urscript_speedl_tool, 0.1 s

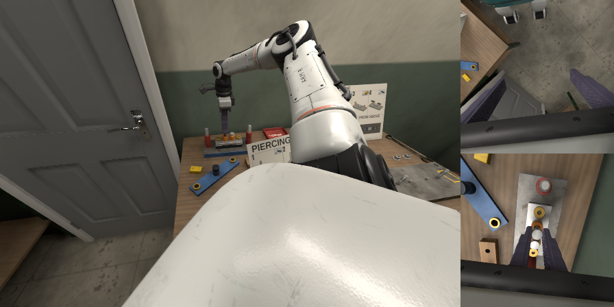R -27 394 642, 0 100 0, -14 0 99, 21. L -295 24 -11, 0 100 0, -47 0 -88, 128. Base. Head -62 40. Camera 515, 0 65 76, 100 0 0

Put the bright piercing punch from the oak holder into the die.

speedl(in_tool([-0.003, -0.001, 0.005, 0.00, 0.00, 0.00]), a=5) # right
rq_move(254) # right
speedl(in_tool([0.000, 0.000, 0.000, 0.00, 0.00, 0.00]), a=5) # left
rq_move(0) # left
set_base([0.000, 0.000, 0.00])
set_head([0.00, 0.00])
